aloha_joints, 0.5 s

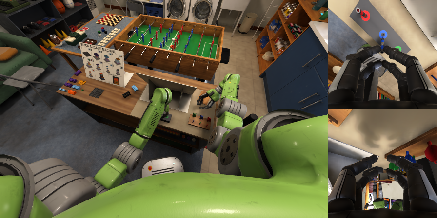R joints 36 27 39 16 146 148 -108, 476 -359 844, -17 63 -76, -97 -26 0, 17, tips 18 -17 147, 18 17 147, -18 17 146, -18 -17 146. L joints -38 -12 60 61 125 134 -89, 434 -47 867, 9 4 -99, 26 -97 -2, 3, tips 18 9 147, 18 -11 147, -18 -7 146, -18 5 146. Torso joints 718. Base. Camera 99 -13 1548, 49 -8 -87, -16 -99 0
[-0.658, -0.206, 1.039, 1.067, 2.176, 2.347, -1.551, 0.03, 0.018, 0.009, 0.147, 0.018, -0.011, 0.147, -0.018, -0.007, 0.146, -0.018, 0.005, 0.146, 0.629, 0.469, 0.679, 0.272, 2.549, 2.584, -1.885, 0.14, 0.018, -0.017, 0.147, 0.018, 0.017, 0.147, -0.018, 0.017, 0.146, -0.018, -0.017, 0.146, 0.718, 0.000, 0.000, 0.000]

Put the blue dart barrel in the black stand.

[-0.562, -0.063, 1.053, 0.864, 2.213, 2.486, -1.708, 0.00, 0.018, 0.004, 0.145, 0.018, -0.002, 0.144, -0.018, -0.003, 0.144, -0.018, 0.000, 0.144, 0.629, 0.468, 0.680, 0.271, 2.549, 2.585, -1.885, 0.14, 0.018, -0.017, 0.147, 0.018, 0.016, 0.147, -0.018, 0.017, 0.146, -0.018, -0.017, 0.146, 0.718, 0.000, 0.000, 0.000]
